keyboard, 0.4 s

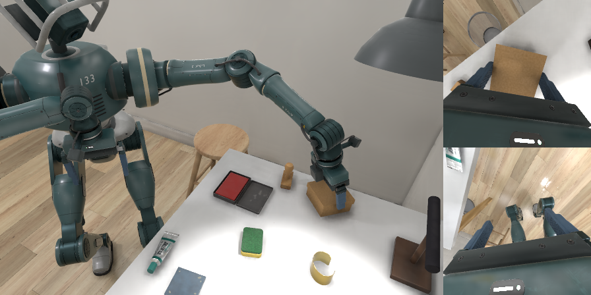R -305 548 584, 0 100 0, -96 0 -28, 110. L 301 633 608, 27 96 6, 24 -1 -97, 92. Camera 679, 0 62 78, 100 0 0

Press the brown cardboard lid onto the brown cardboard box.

L> a1 f5 s1 x6
